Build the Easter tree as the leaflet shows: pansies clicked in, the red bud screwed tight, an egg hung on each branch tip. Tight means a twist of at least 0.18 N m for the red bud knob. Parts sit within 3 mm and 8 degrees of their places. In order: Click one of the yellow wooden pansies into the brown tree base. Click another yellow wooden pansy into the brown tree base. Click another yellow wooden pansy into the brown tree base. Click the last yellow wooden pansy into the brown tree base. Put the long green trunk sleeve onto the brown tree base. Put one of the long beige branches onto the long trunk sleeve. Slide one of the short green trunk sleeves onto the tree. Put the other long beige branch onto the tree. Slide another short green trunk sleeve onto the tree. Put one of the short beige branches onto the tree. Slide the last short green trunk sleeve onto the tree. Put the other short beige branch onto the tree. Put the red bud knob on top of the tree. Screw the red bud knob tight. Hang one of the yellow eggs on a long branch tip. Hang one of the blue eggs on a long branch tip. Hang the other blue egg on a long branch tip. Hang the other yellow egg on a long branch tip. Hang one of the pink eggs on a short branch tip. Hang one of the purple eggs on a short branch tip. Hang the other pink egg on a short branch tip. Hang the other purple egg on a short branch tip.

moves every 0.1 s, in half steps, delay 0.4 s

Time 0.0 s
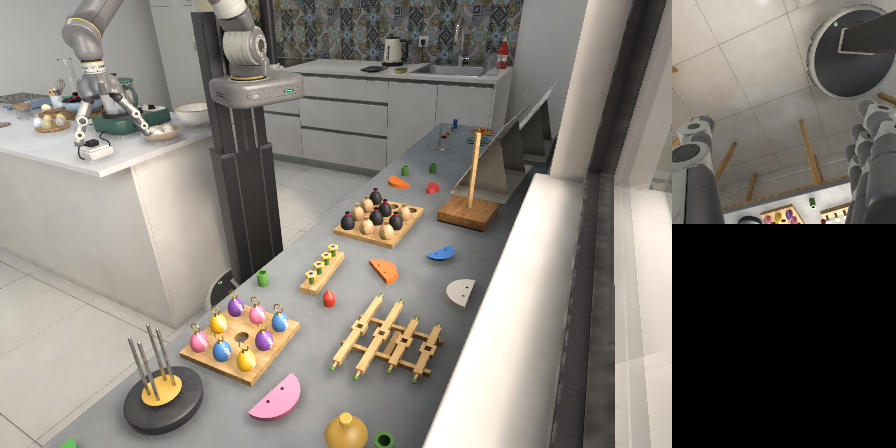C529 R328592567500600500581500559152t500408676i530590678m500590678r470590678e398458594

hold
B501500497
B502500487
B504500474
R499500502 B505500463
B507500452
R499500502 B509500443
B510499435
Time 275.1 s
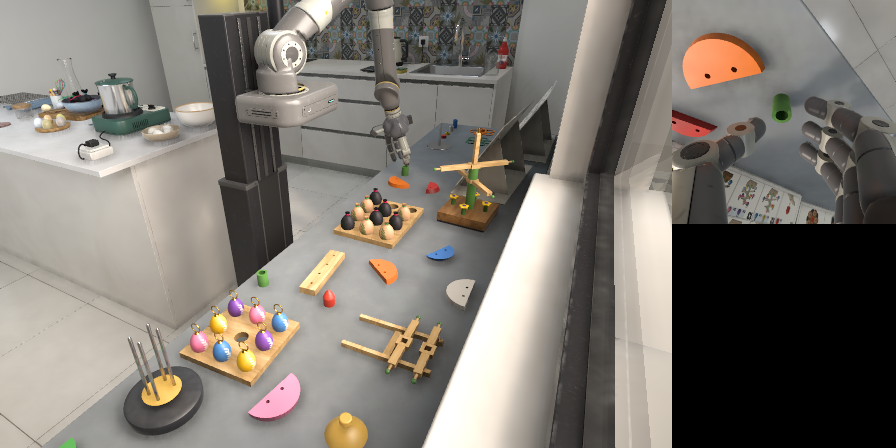C529 R561649650526596509482496598041t500467676i530531678m500531678r470531678e523487624

R502504499
R503510500
R503516500
R504522499
R506522498
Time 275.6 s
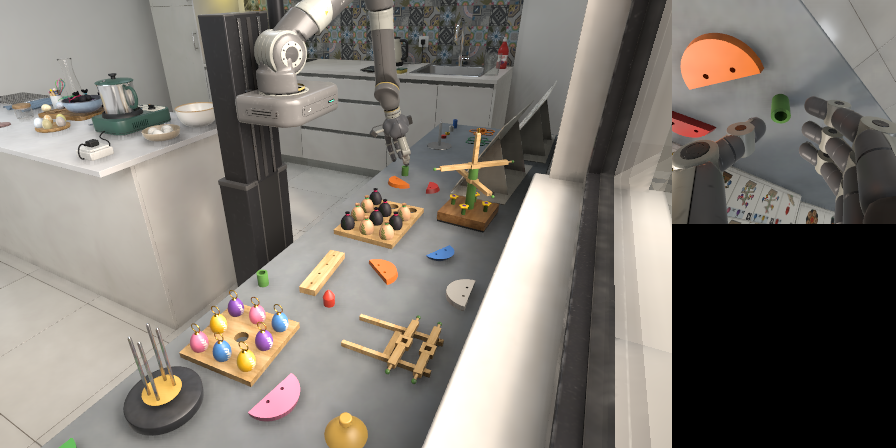C529 R561649650526596509482496598041t500467676i530531678m500531678r470531678e523488624

R504522499
R502522499
R502518499
R501514502
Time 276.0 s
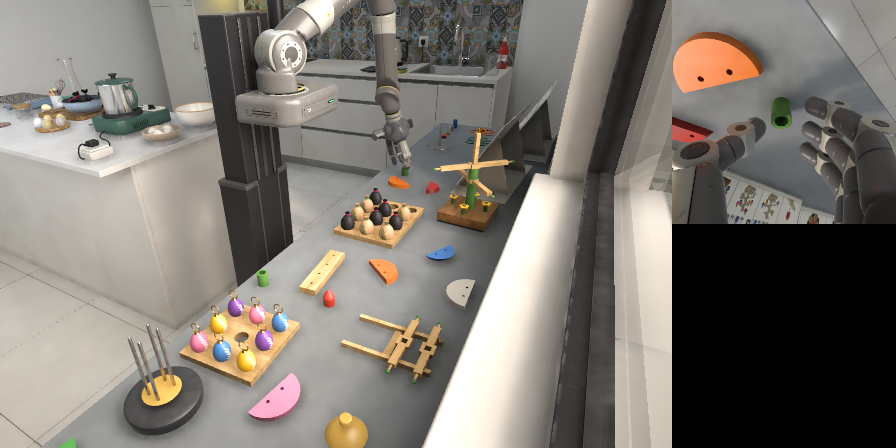C529 R562654650526596509482496598041t500467676i530531678m500531678r470531678e527492624

R501510502
R502508499
R500506497
R502504499e500504503
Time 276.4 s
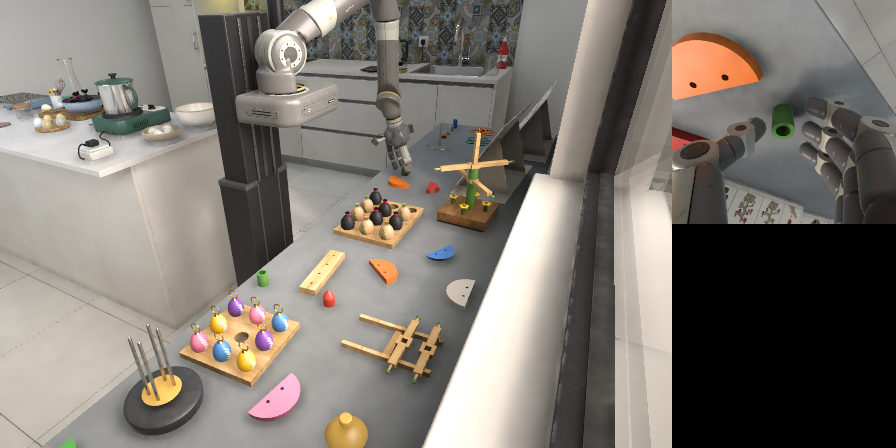C529 R562658650526596509482496598041t500467676i530531678m500531678r470531678e530496623

Re496502505
hold
hold
hold
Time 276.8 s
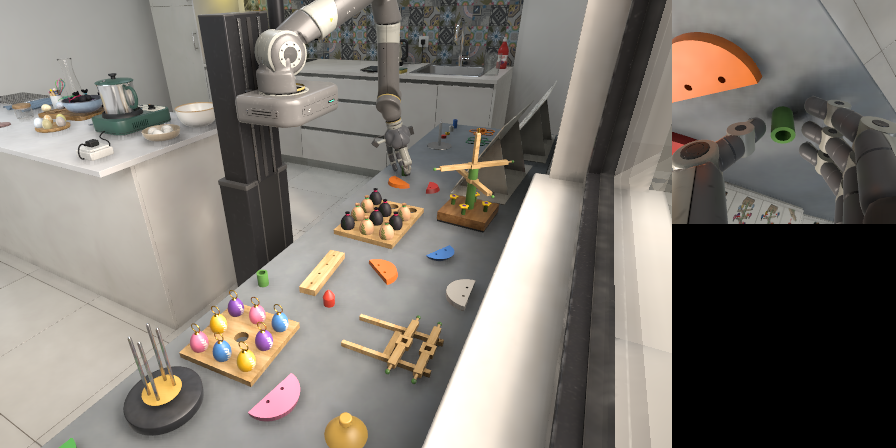C529 R563659650526596509482496598041t500467676i530531678m500531678r470531678e531497623

Rt500510500i500491500m500491500r500492500
Rt500503499i500499500m500498500r500499500
Rt500506498i500497499m500497499r500498499
Rt500506500i500495500m500494500r500495500
Rt500505500i500495500m500494500r500495500
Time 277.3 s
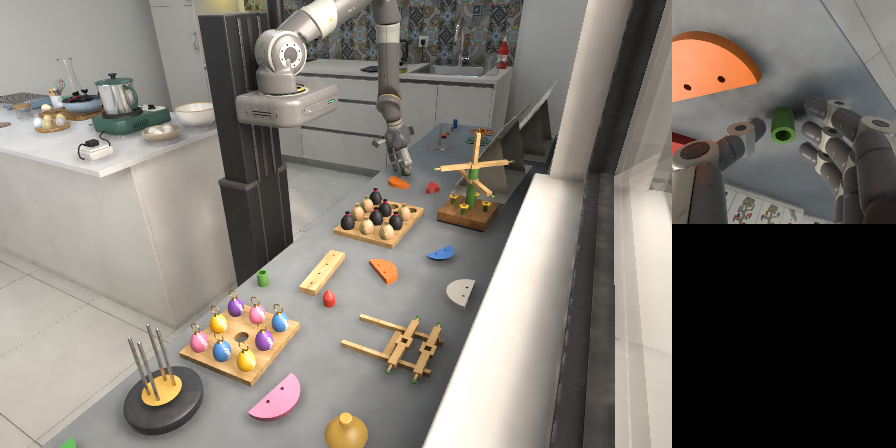C529 R563659650526596509482496598039t500468676i530530678m500530678r470530678e531497623

Rm500495500
Rt500499500i500496500m500499500r500495500
Rt500502499i500499500m500498499r500499500
Rt500505498i500498499m500496498
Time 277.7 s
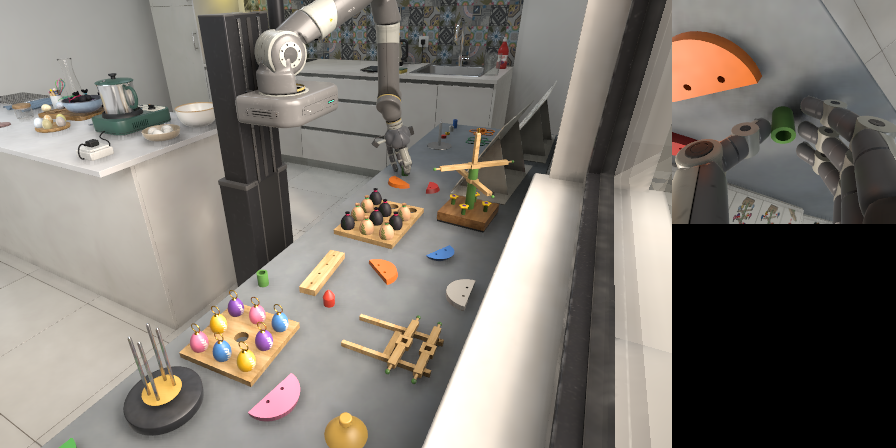C529 R563659650526596509482496598025t500475676i530524678m500524678r470525678e531497623

Rt500507498m500496499r500500499
hold
Ri500499500m500495499
Rt500504499
hold
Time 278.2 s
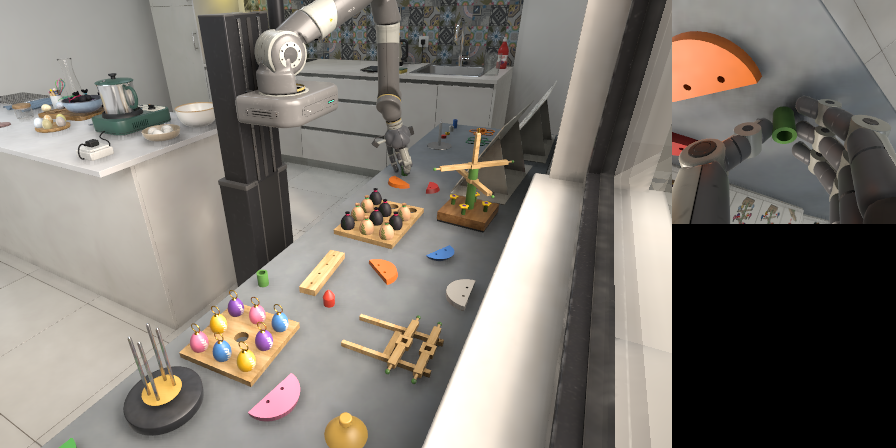C529 R563659650526596509482496598023t500476675i530521677m500523678r470522678e531497623

Rr500499500
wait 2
R499498498
R500496500
R500494500
R499490498
R497488500
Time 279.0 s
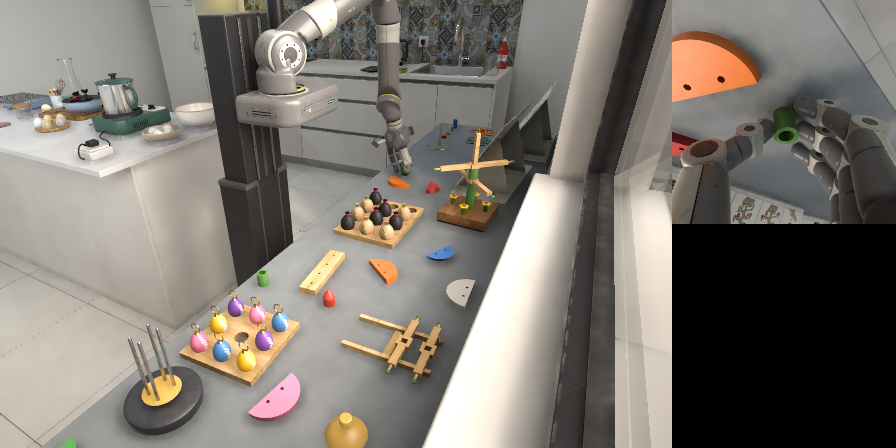C529 R563659650526596509482496598023t500478675i530520677m500524679r470520677e531497623

R498484501
R500482500
R502480499
R502484499
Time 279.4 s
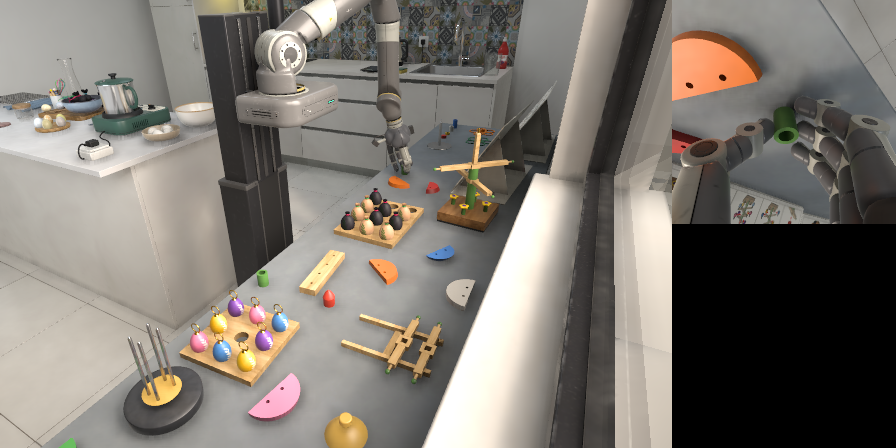C529 R563658650526596509482496598023t500478675i530520677m500524679r470520677e530495623

R501490502
hold
R500500500
Rm500493498
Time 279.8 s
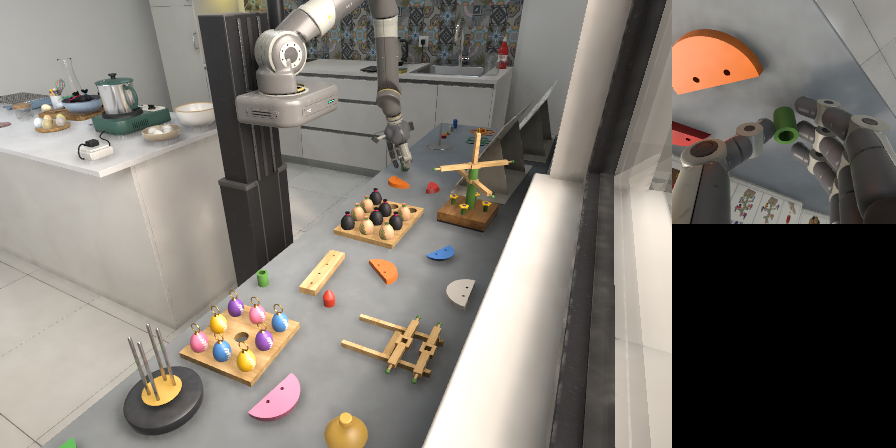C529 R563654650526596509482496598023t500478675i530520677m500524679r470520677e527492623

hold
hold
R500494497
R501488494
R503476490
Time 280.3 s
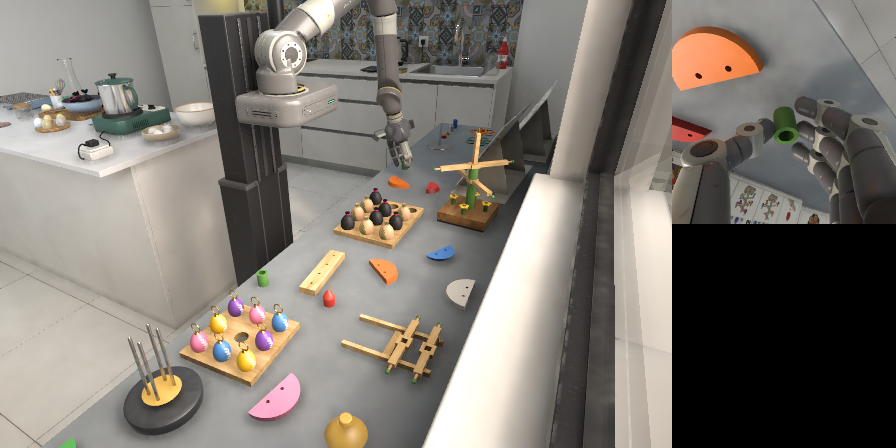C529 R563653650526596509482496598023t500478675i530520677m500524679r470520677e526491624

R506464488
R510450483
R512442476
R514434465500502500500
R518430457500504500500
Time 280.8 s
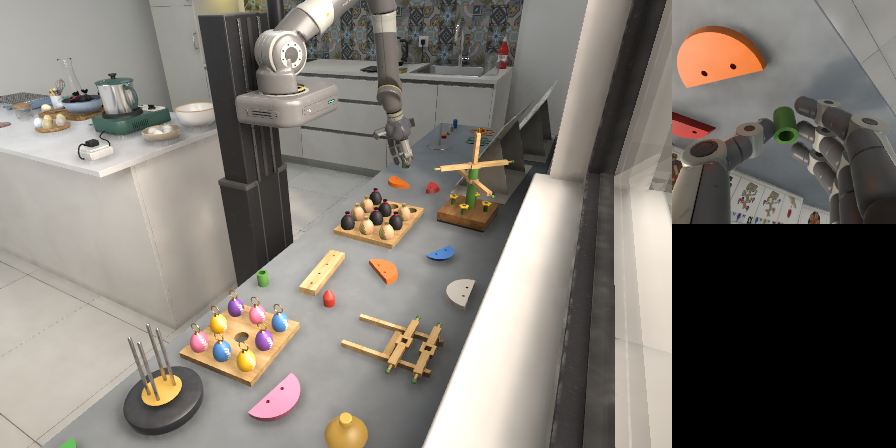C529 R563649649526596509482496598023t500478675i530520677m500524679r470520677e524487623

R522432446500506500500e454452489
R528436437500510500500
R532440429500512500500
R531442430500512500500
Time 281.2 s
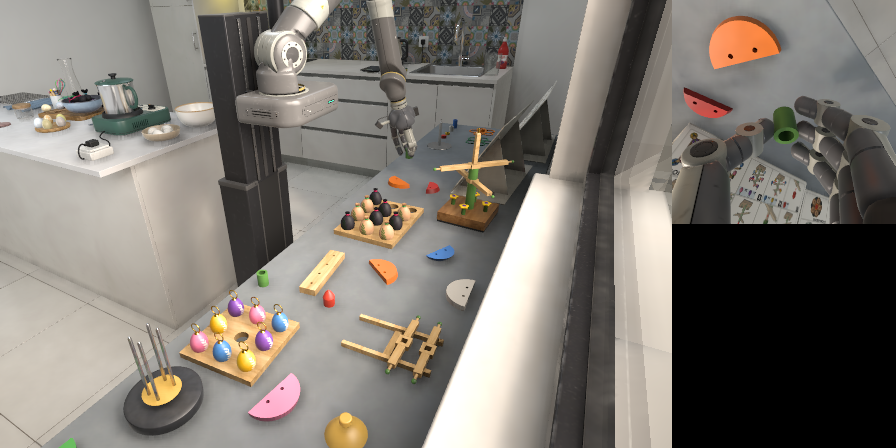C529 R566636643526596509483495598023t500478675i530520677m500524679r470520677e514476621

R529442431500510500500
R532444432501510502500
R532444432501512502500
R529442434500512500500
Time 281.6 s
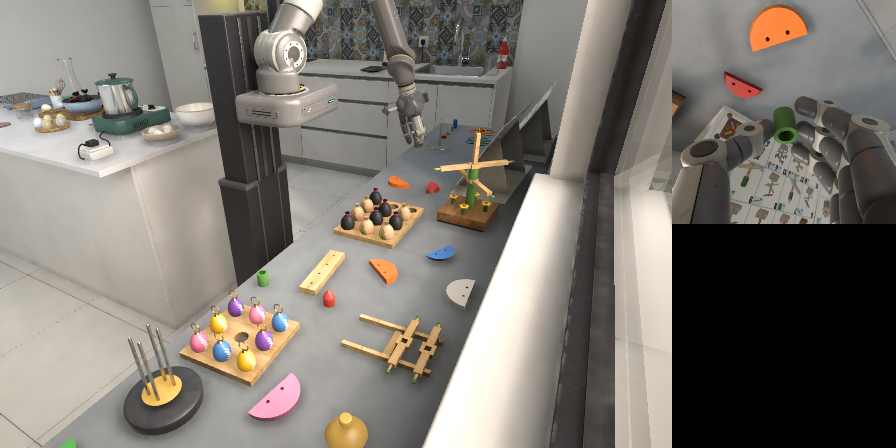C529 R572621629527596508490494599023t500478675i530520677m500524679r470520677e506467616

R524442435500510500500
R525442432502510499500
R527442428502512499500
R530442426501512502500
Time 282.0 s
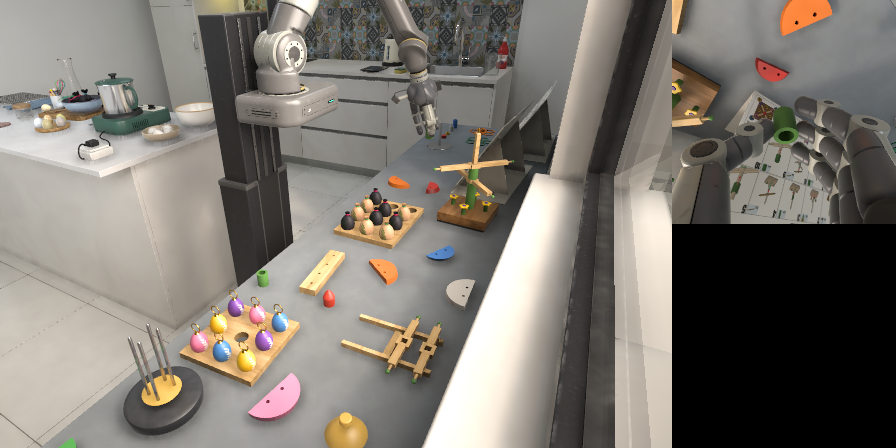C529 R579608614527596507498493600023t500478675i530520677m500524679r470520677e501461611

R528446427501510502500e493488470
R529452424500508500500e499490468
R526460424500506500500e505494474
R523470426e511498477
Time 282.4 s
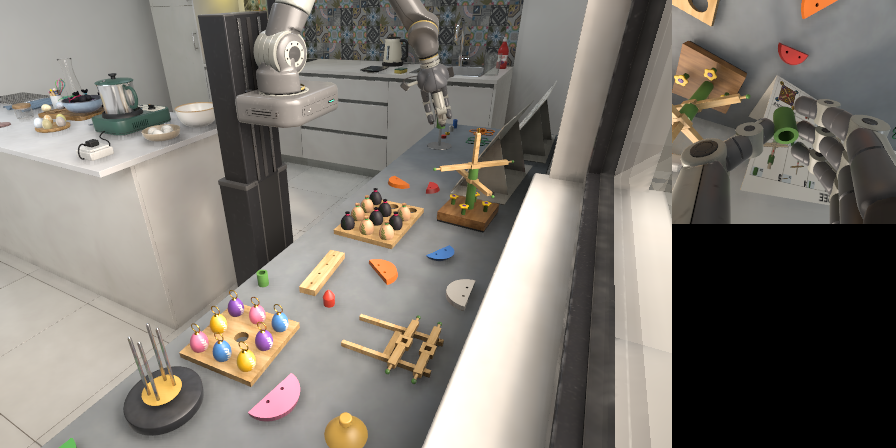C529 R584595598528596507507491599023t500478675i530520677m500524679r470520677e497457605

R522480432498502501500e516502478
R521484435e519504479
R521488437e520504480
R520490443e521506485
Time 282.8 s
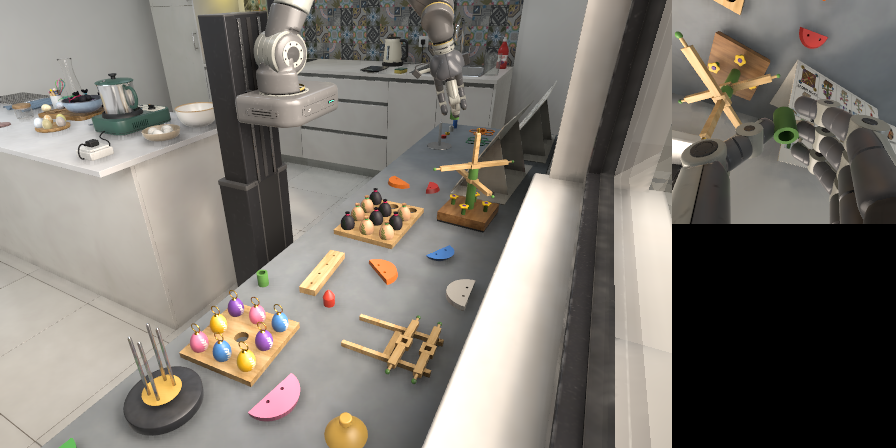C529 R590585580528596506512491599023t500478675i530520677m500524679r470520677e498455599

R518494450
R515500457
R515504464
R513508471
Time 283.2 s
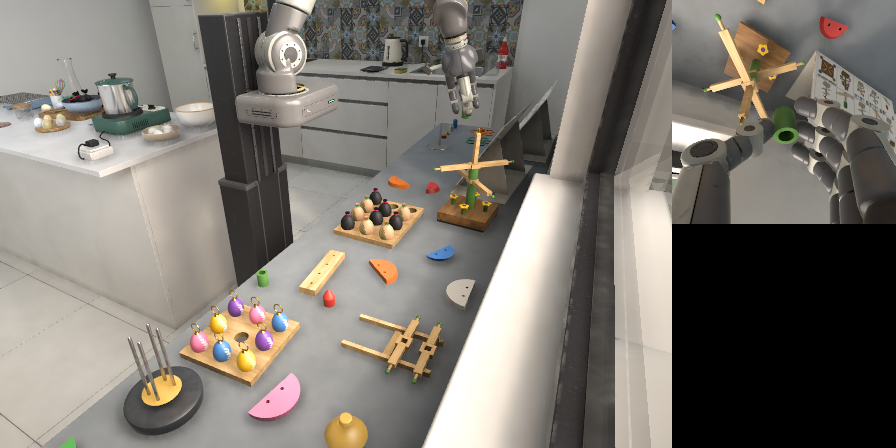C529 R594582567528596505512491599023t500478675i530520677m500524679r470520677e503457594

R511508477
R506508481
R502504486
R501500492
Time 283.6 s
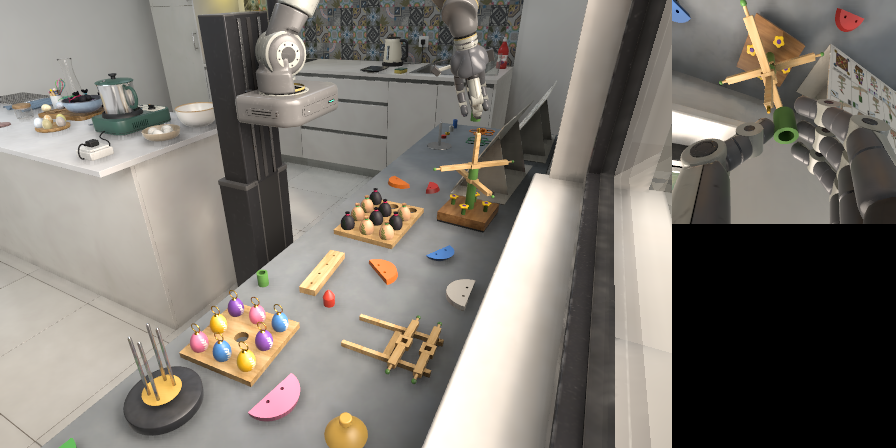C529 R598582558528596505513491599023t500478675i530520677m500523679r470520677e507459591

R502500496
hold
hold
hold
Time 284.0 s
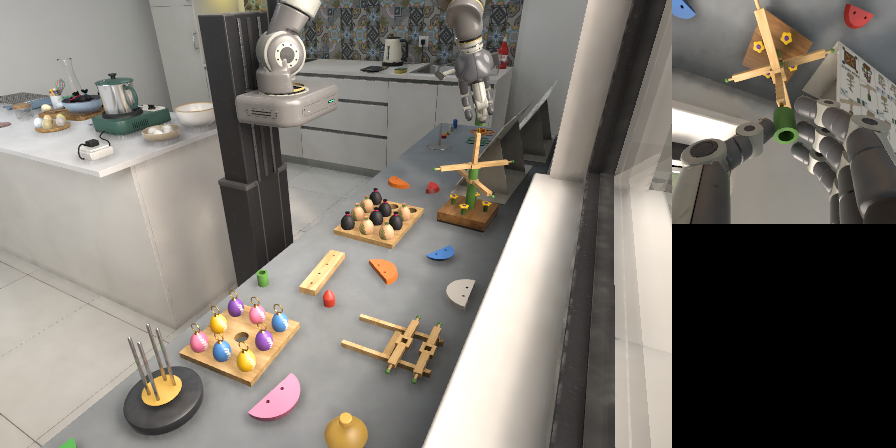C529 R599584554528596505512491599023t500478675i530520677m500523679r470520677e509460590

R498502501
R499506498t500503500m500492498
R499512498
R497516500
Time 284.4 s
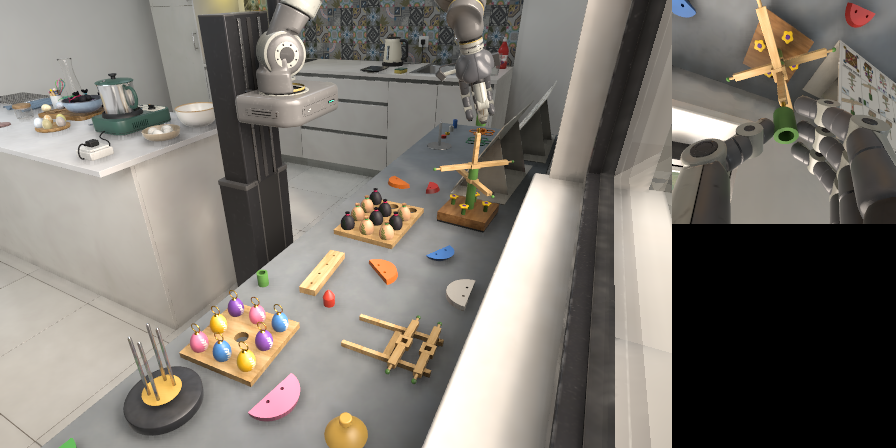C529 R599584554528596505512491599023t500478675i530520677m500523679r470520677e510460590

R498518501
R498520501
R498522501t500505499i500499500
R499520498
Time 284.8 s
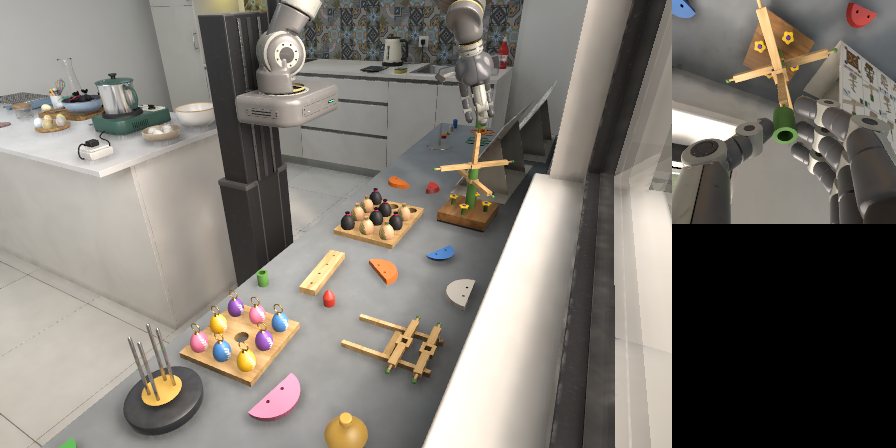C529 R599586554528596505513491599023t500477676i530520677m500522678r470520677e511461590

R499520498
R500520500
R500518500
R500516500
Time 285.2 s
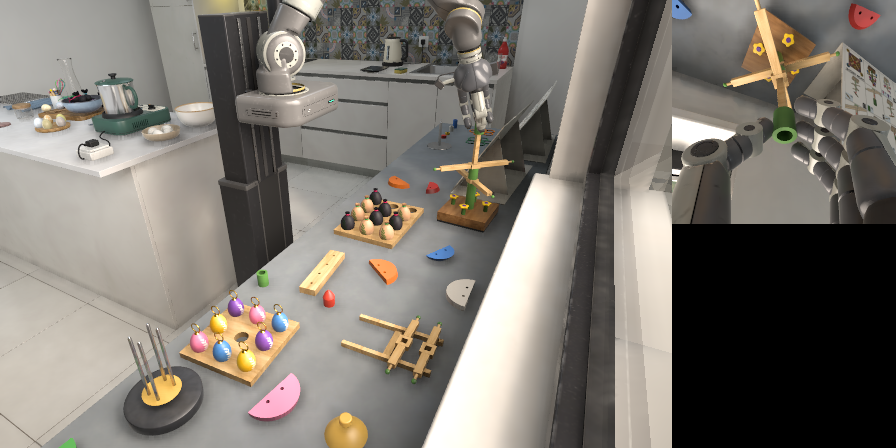C529 R599591554528596505513491599022t500477676i530519677m500522679r470520677e513462590

R500512500
R502506499
hold
hold
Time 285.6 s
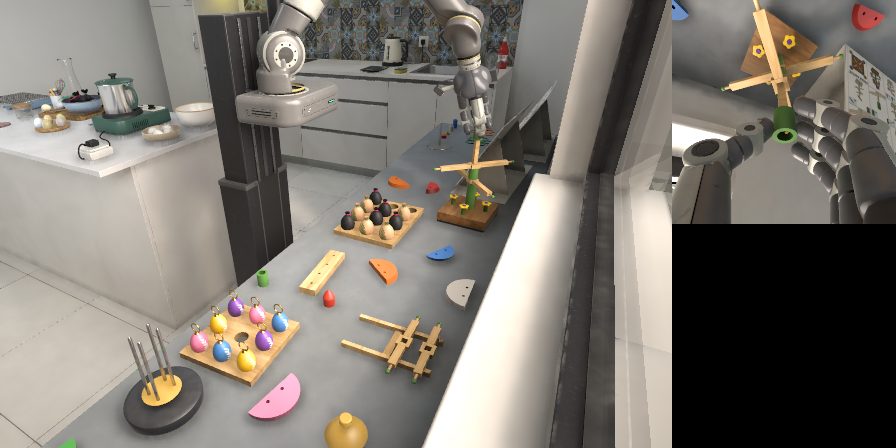C529 R599595554528596505513491599022t500477676i530519677m500523679r470520677e515464590

R500504500
R500506500
R500512500
R500516497
R500520497
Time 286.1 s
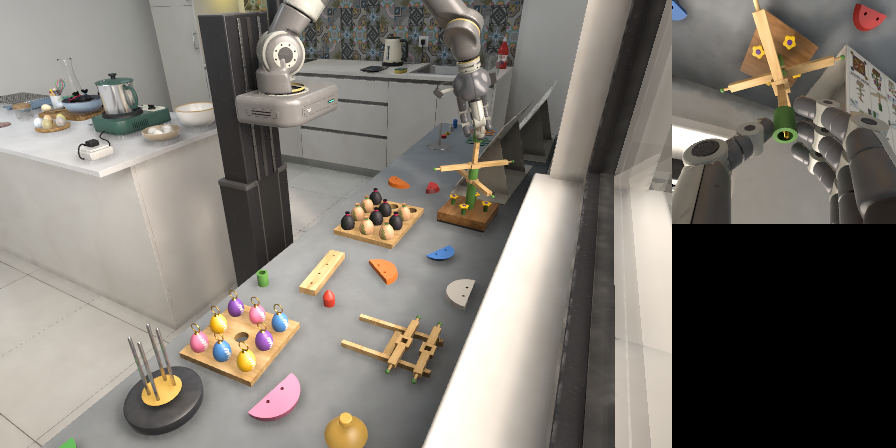C529 R599595554528596505512491599022t500477676i530519677m500523679r470520677e516464590

R500524497
R500526497
R499528498
R499528498
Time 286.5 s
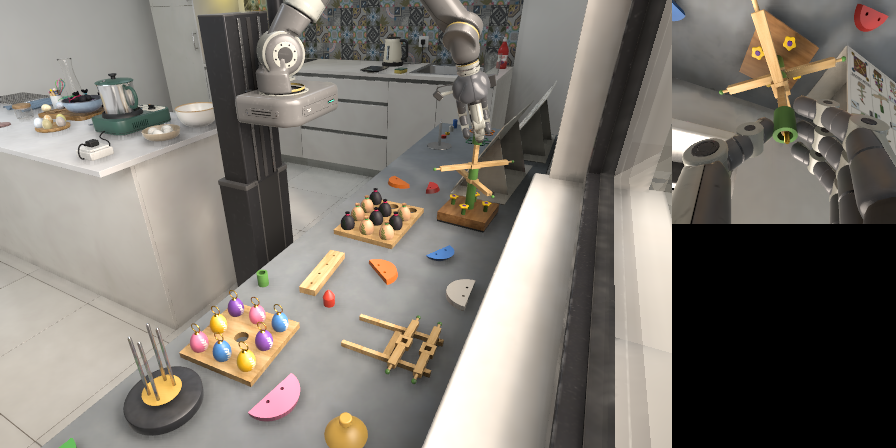C529 R599598554528596505512491599022t500477676i530519677m500523679r470520677e518465589

R502528499
R502526499
R499522498t500503499
R500518500m500493498
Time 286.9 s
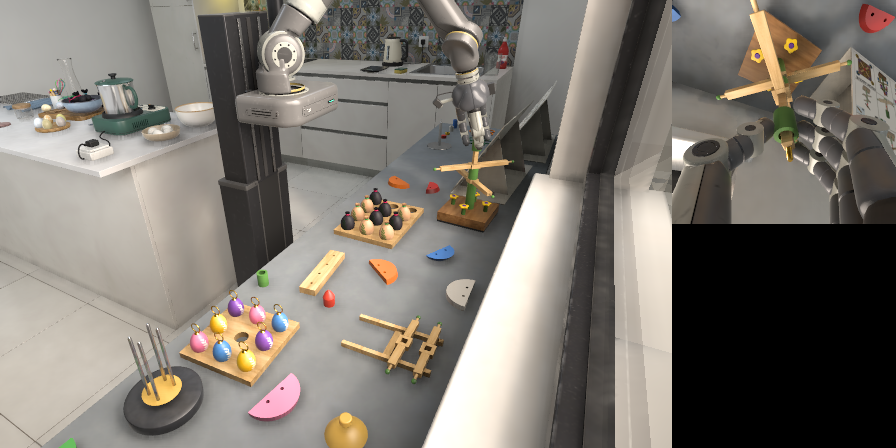C529 R598604554528596505512491599022t500478676i530519677m500523679r470520677e521468588

R500516500
R500516500
R500514500m500492497
R500510500
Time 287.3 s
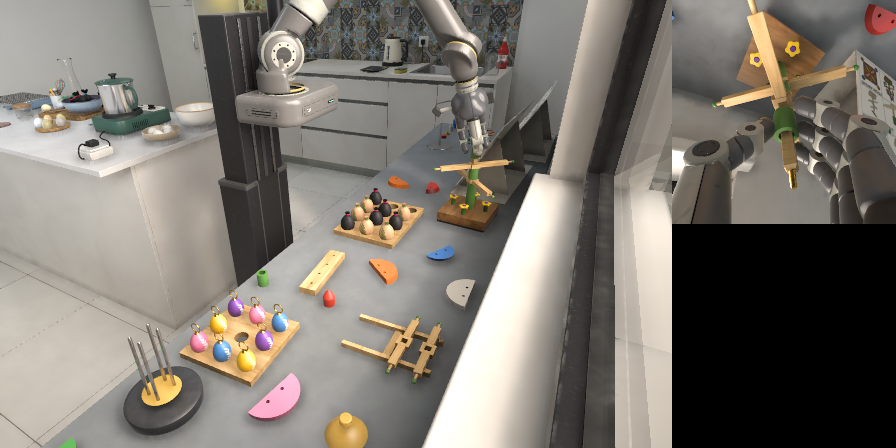C529 R599610554528596505513491599022t500478676i530519677m500523679r470520677e524470587

R502508499
R499506498
R499504498
Rt500504498r500499500
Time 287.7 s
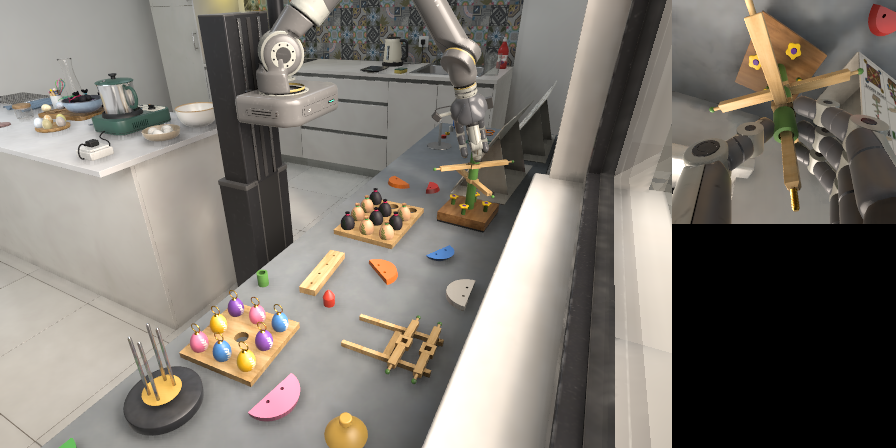C529 R599613554528596505513491599022t500478676i530519677m500523678r470520677e525472587

hold
Rm500492498
Rt500504499
Rt500503499m500494499
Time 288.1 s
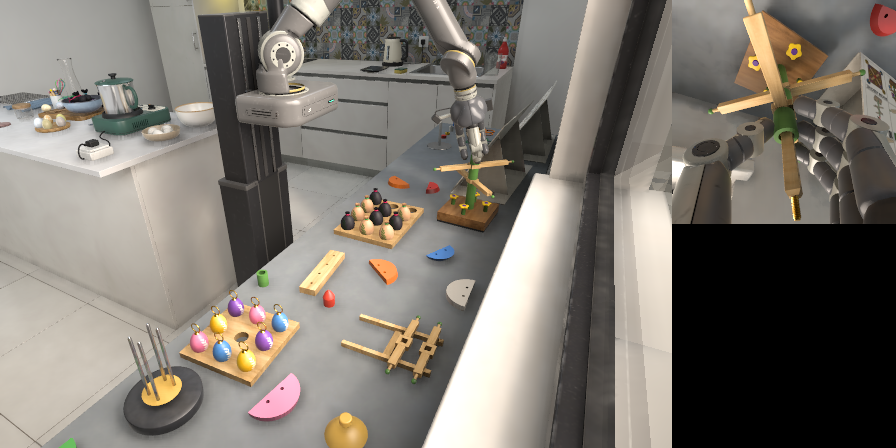C529 R599614554528596505512491599022t500478676i530519677m500523678r470520677e526472586

Rt500501500m500498500
Rt500499500i500501500m500501500r500501500
Rt500498500i500503500m500502500r500503500
Rt500496500i500504500m500503499r500504500
Rt500495500i500505500m500504499r500505500
Rt500491500i500509501m500507500r500508501
Rt500492500m500504500r500507501
Ri500506501r500506501
Ri500503500
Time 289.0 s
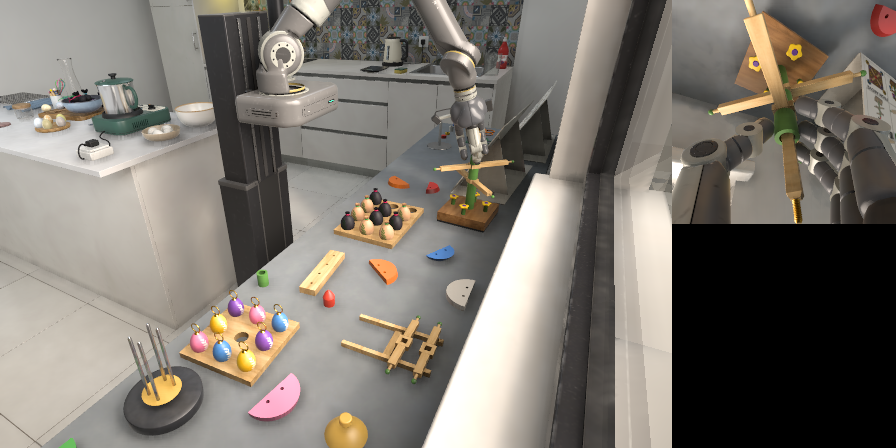C529 R598614554528596505513491599028t500476676i530522677m500527678r470522677e526472586

Ri500502500
hold
hold
R494498502
